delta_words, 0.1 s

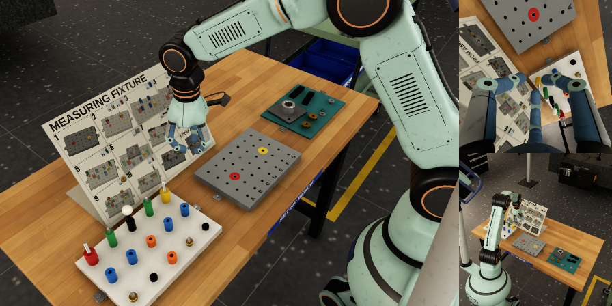R -86 598 659, 1 100 1, -16 1 -99, 28, tips 0 -26 145, 17 10 144, -17 10 144. Base. Camera 1619, 1 69 73, 100 -1 0

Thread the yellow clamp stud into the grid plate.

R left 39 down 34 near 21 ccw 2 tipleft 1 open 11t500498502i507504503m493504503 B500500500
